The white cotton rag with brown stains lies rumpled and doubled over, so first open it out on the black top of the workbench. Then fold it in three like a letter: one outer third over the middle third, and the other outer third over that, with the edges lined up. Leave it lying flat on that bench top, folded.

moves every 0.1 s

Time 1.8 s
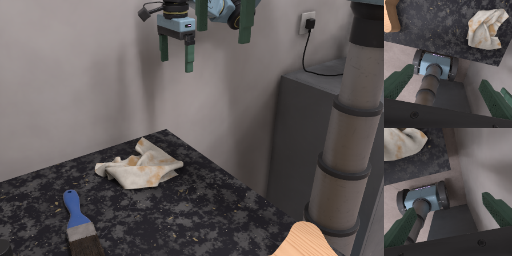C528 R489575487499600500443499582110e535547540 L513538417499600500443500582110e570489369

R500500500500500500493 L500500500500500500493
R488504491493499509500e501495511 L498503501500504502500
R469508476482497523488e511496518 L494509502501511504488
R460508468481494524500 L490515503501519507500
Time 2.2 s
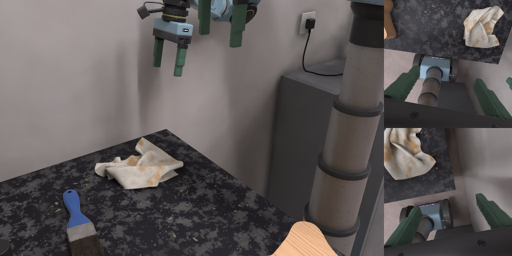C528 R480578481479597484440500580091e537546544 L511541417495600501453497588091e570490368

R462506467486491517489 L487518504501524509489
R468504468493486508500 L485520504502526510500
R476502472499482501488 L485521504502526510488
R484498477505479496500 L486520505501526510500
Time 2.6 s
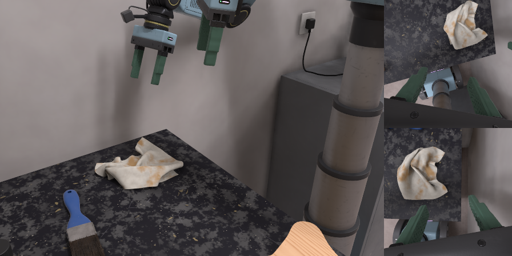C528 R468579468477593472423500564067e531546539 L505550419482598508492490599068e572496367

R492494482509478494489 L487520506502526510489
R496490486511478494500 L487520506502527511500
R498488489512479494488 L487520505502527511488e504512499
R499488493512482495500 L487520506502526510500e503511501
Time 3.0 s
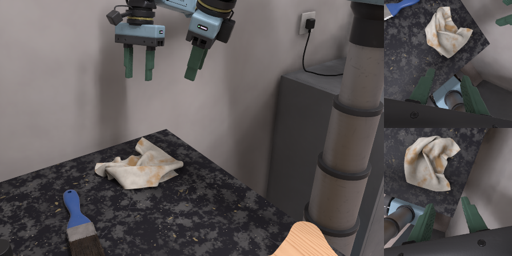C528 R466575462493598484407500536044e517539528 L499559422472594520534490594045e574502367

R500490495511486496489 L487520506501526510489e503513503
R501493497508490497500 L488520507501527511500e502515505
R501495498505493498492 L488519507502527511492e502515506
R501497499 L490517506502524509500
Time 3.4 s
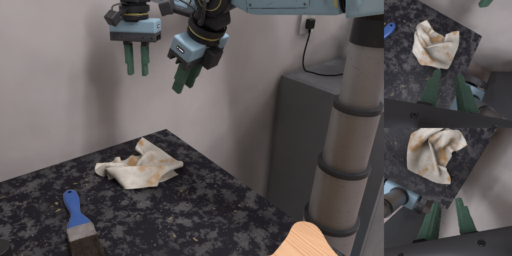C528 R466572461499600494403500523025e511535522 L494567425469589533565495576026e575508369

R500499500501499500500 L492514505501520508500
L494509503501513506500
hold
hold
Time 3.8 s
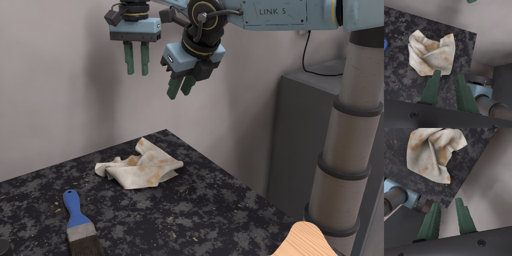C528 R466572461499600495402500522025e510535522 L491571426469586540579500561026e575512372

L500500500
R500502500 L500502500
R500507500e500507499 L500507500e499506500
R500514500e500515499 L500514500e499513500
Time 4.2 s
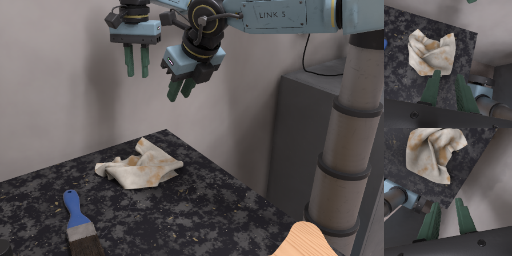C528 R466574461499600495402500522025e510536521 L492573426469586540579500561026e575513372

R500520500e500520500 L500520500e499519500
R500524500e501522500 L500524500e500522501
R500525500e501521500 L500525500e500523502
R500522500e500520500 L500522500e500521501
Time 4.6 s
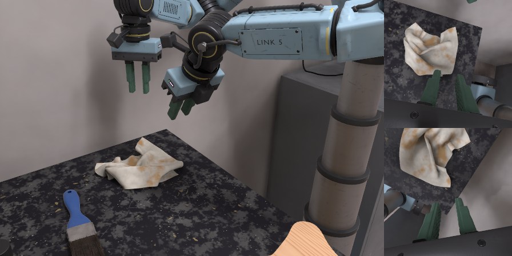C528 R466584461499600495402500522025e511545521 L492583426469586540579500561026e575522372

R500519500e500520500 L500519500e500520500
R500519500e500520500 L500520500e500520500
R500520500e500520500 L500520500e500520500
R500520500e500520500 L500519500e500519500
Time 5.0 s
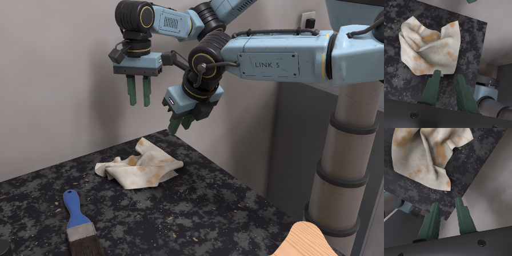C528 R466594461499600495402500522025e511554521 L491593426469586540579500561026e575531372

R500520501e500520500 L500520500e500520500
R500519500e500519500 L500519500e500519500
R500518500e499519500 L500518500e500519500
R500519500e499520500 L500519500e500519500
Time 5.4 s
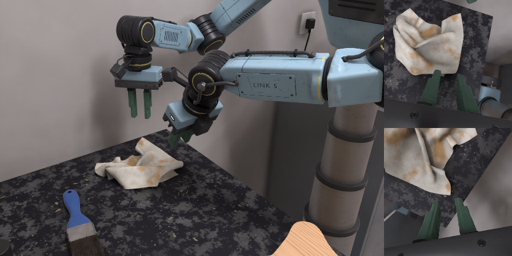C528 R466601461499600495402500522025e511563521 L491600426469586540579500561026e575540372

R500518500e499520500 L500519500e500519499
R500514500e498518500 L500514500e499517498
R500506500e499510500 L500506500e500509499
hold
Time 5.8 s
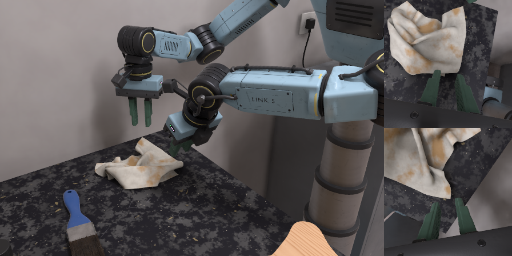C528 R466607461499600495402500522025e510570522 L491606426469586540579500561026e575547372

hold
hold
hold
R499504500500502500500 L501507498500501500497
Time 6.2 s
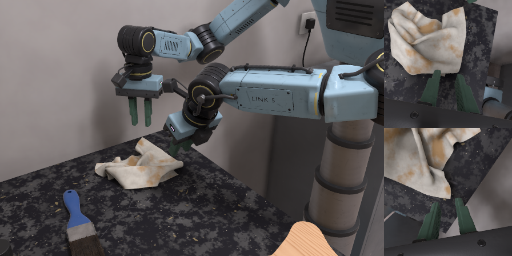C528 R466607461499600495402500522025e510570521 L491606426469586540579500561026e575546372

R499509499500504500500 L503514496500503500500
R497515499500507500500 L504524493499505500500
R496519499501509500500 L504531491499505500500
R497520499501507500500 L501528498500504500500
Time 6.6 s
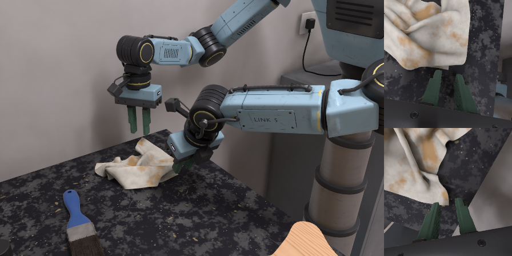C528 R465614460499600496405500533025e512571520 L493617423472587541583500556023e576551374

R500519499 L496518505
R500516500 L492509510
R500513500 L491504512
R500511500 L493504510
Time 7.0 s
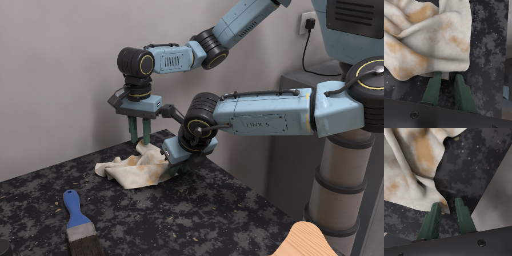C528 R465621460499600496406500534025e513573519 L490621428473587542584500555023e574554381

R501510500500500500494 L496506505500500500494
R502506499 L497504501
R503502499500500500488 L498503499500500500490
R503500499 L498503498500500499494
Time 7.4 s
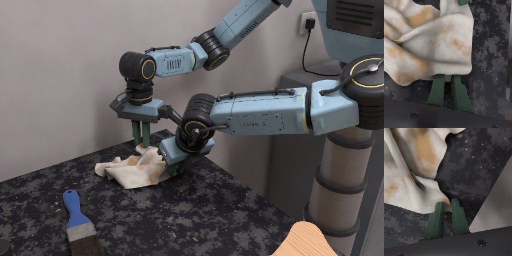C528 R466623460499600496406500534013e514574519 L488622428472586542584500555010e572554384

R503500499500500500494 L498503498500500499495
R503500499 L498503498
R503500498500500500495 L498502498499500500495
R503500498 L498502497
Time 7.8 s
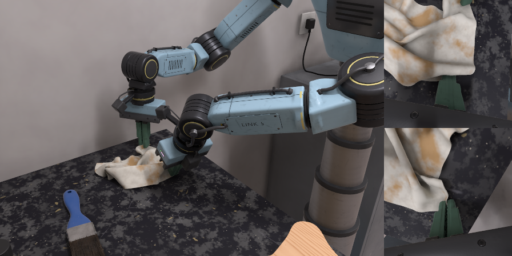C528 R467622459498600496406500534001e515574519 L487622427472587542584501554000e572553385

R503500499 L498502497
hold
hold
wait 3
L501498499499498499510
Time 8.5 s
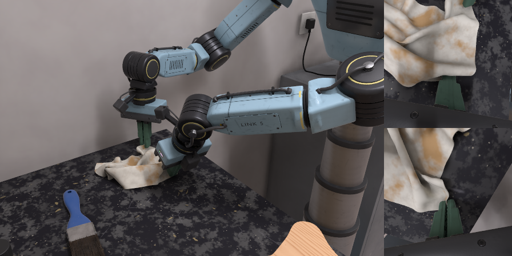C528 R468622459498600496406500534001e515575519 L487622427473587542584500554000e571553386

L502495500498497498524
L503495504498498498500
L504498507498498499500
L501501508
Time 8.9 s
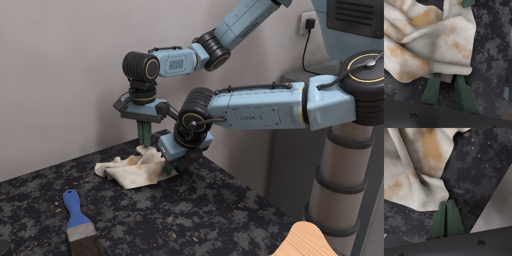C528 R468622459498600496406500534001e515575520 L488620428473588538582500557024e571552384

L498504508500500500500
L497507507
L498508503500500500493
L499505500
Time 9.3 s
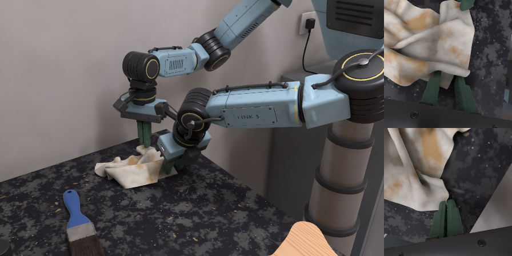C528 R468622459498600496406500534001e515575519 L487622431472588538582501558020e570553388

L499505499500500499490
L498505498
L498505498500500499497
L498505498
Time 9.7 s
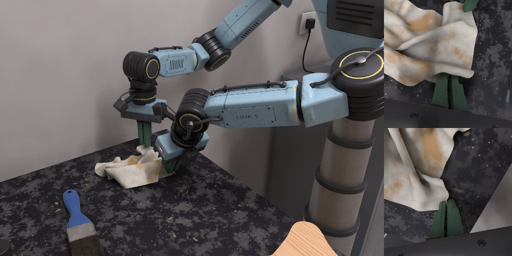C528 R468622459498600496406500534001e515575519 L486622431473588538582500558004e570552390

L498505498500500500495
L498505497
L498505497
hold
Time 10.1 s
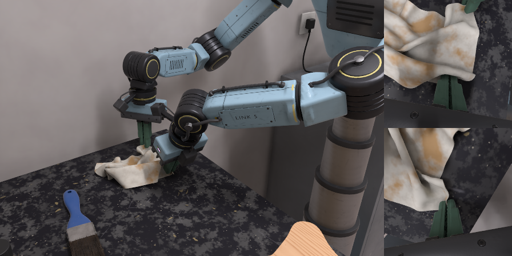C528 R468622459498600496406500534001e515575519 L485622430472588539582500558002e569552391

hold
hold
L500504498
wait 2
R499495498499501500500 L500499495
R499488495499501501500 L501491492499499499500
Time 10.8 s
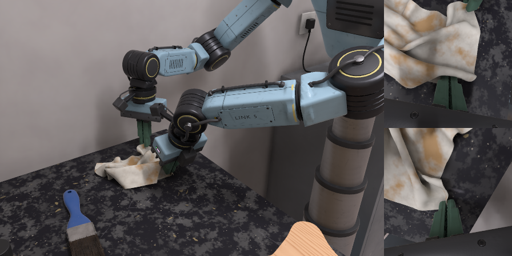C528 R468621459498600495406500534001e515575519 L485622429473588538582500558002e569552390

R498476490499502501500 L501476489500498500500e502487476
R498465486498503501500 L501464485501497500500
R498457483497504501500 L502457481501497500500
R497455482497504501500e482482491 L502454480501497500500
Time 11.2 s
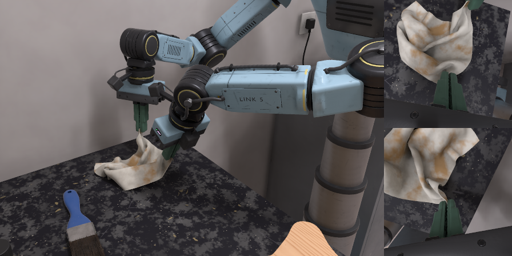C528 R467605452496600491408500539001e512572516 L485605422471588537579500562002e571545378

R497454481498504502500e475472495 L501453479500496500500
R496455480498504502500e475468495 L501454477500496500500
R496458477497505501500e477467492 L502456473501496500500
R496461473496506501500e479467488 L503460469501495500500
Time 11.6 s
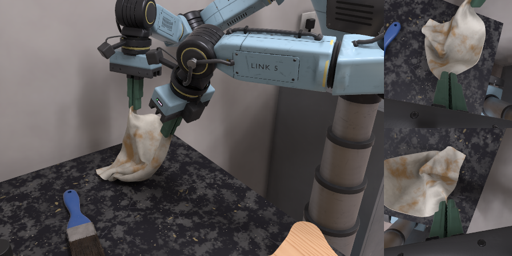C528 R465587444493599489410498544001e501558513 L486587412468588536575501566002e574536367

R496464470496506502500e482469484 L503464464501495500500
R495468467496506502500e488476477 L503469460500495500500
R495474463495506502500 L503474456500494500500
R495478461495506503500 L504478453501494501500
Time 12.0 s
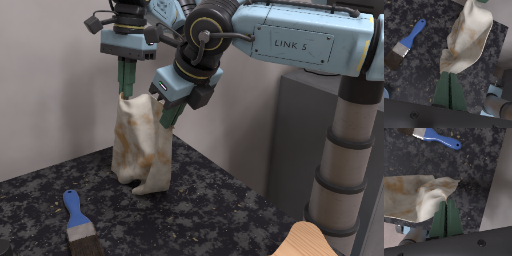C528 R463572427488598482415499553001e495548502 L488571392464587533569500573002e579529358

R495481460496507503500 L504481452501494501500
R495483460496507503500 L504483452500494500500e513487486
R495485462496506503500 L504485454500495500500
R495486467496505503500 L503487459500495500500
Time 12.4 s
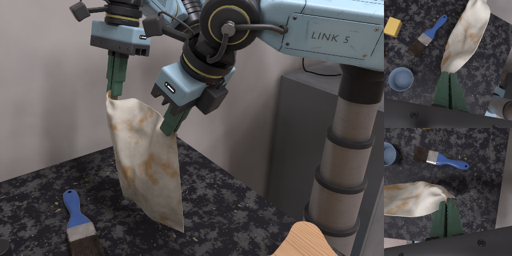C528 R460565410482596479421499561001e496542487 L489564371461587531562500578002e585524351

R497490477497504502500 L502491471500496500500
R498494486498502501500 L501494483
R499497494499501501500 L500497492500499500500
L500499498500499500500
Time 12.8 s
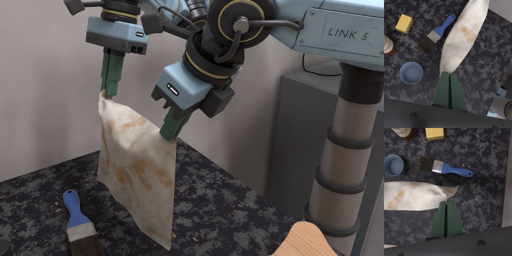C528 R460562405480595477423499564001e497539481 L490562365460587530560500580002e586523350

hold
hold
L500501500
hold
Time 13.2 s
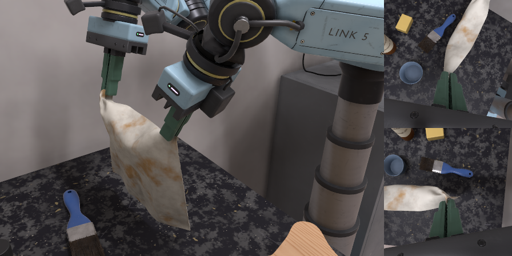C528 R460562405480595477423499564001e497539481 L490562365460587530560500580002e586523350

hold
hold
hold
hold
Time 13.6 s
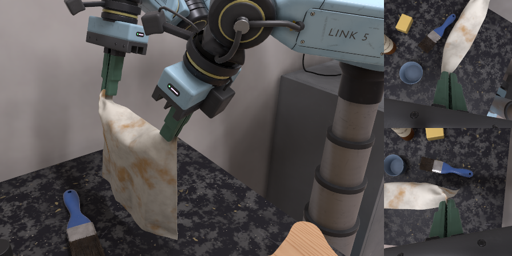C528 R460562405480595477423499564001e497539481 L490562365460587530560500580002e586523350

hold
hold
hold
hold
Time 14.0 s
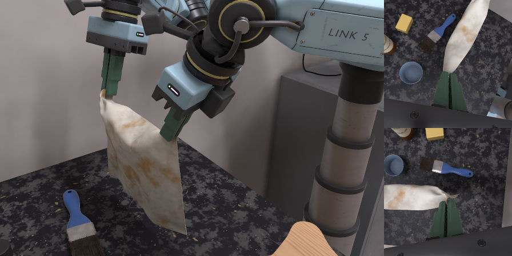C528 R460562405480595477423499564001e497539481 L490562365460587530560500580002e586523350

hold
hold
hold
hold
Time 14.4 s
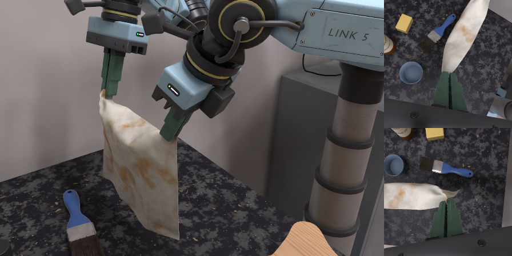C528 R460562405480595477423499564001e497539481 L490562365460587530560500580002e586523350

hold
hold
hold
hold
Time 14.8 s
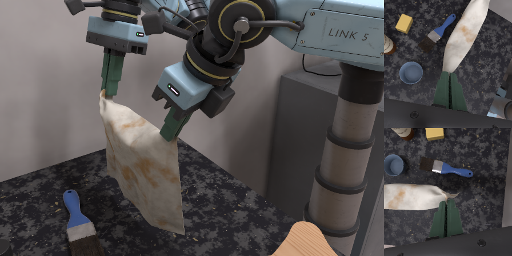C528 R460562405480595477423499564001e497539481 L490562365460587530560500580002e586523350

hold
hold
hold
hold
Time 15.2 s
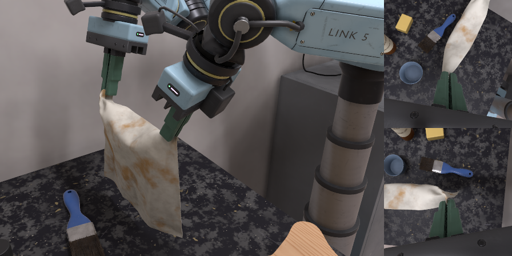C528 R460562405480595477423499564001e497539481 L490562365460587530560500580002e586523350

hold
hold
hold
hold
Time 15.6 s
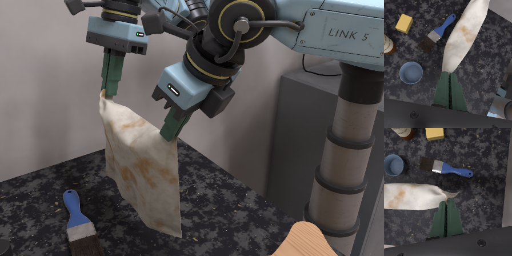C528 R460562405480595477423499564001e497539481 L490562365460587530560500580002e586523350

hold
hold
hold
hold
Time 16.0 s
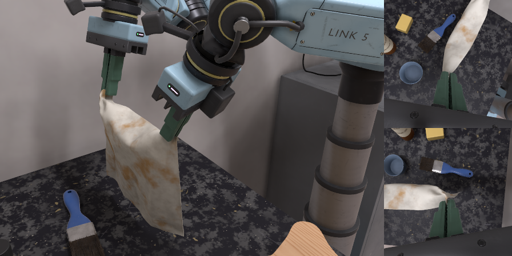C528 R460562405480595477423499564001e497539481 L490562365460587530560500580002e586523350

hold
hold
hold
hold
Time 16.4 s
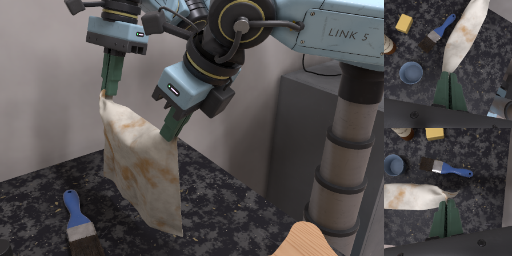C528 R460562405480595477423499564001e497539481 L490562365460587530560500580002e586523350

hold
hold
hold
hold
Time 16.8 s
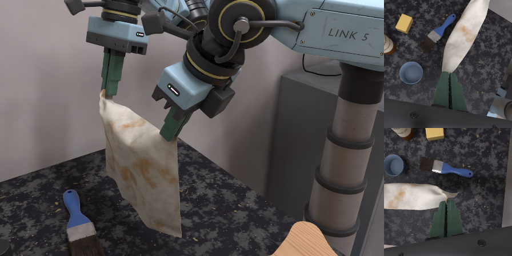C528 R460562405480595477423499564001e497539481 L490562365460587530560500580002e586523350

hold
hold
R503505502 L503504502
R507510504500500499500 L507510504
R513517507501500499500 L513518507499500499500
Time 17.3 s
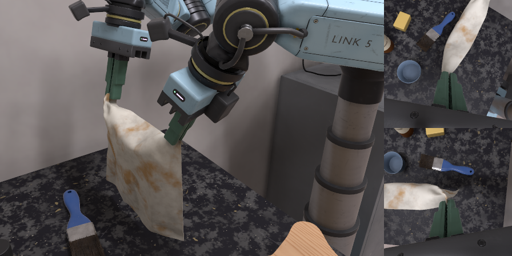C528 R462565406481595477423500564001e497541482 L492565366460587529560500580002e588524349

R518523510501501499500 L518523510498500498500
R521527513502501498500 L521526513499500498500
R523527515502500498500 L523527515499500497500
R524526516502500498500 L525526516498500497500e517508491
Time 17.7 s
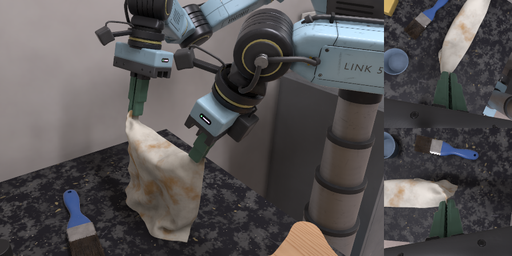C528 R472577412482596479423500564001e499550489 L502576372464589527560500580002e595530345

R525525517502500498500 L526524517498500498500e517507491
R527525519502500498500 L527525518499500497500e516509493
R527525519502500498500 L527526519499500497500e514510495
R525526519502500498500 L526526518498500497500
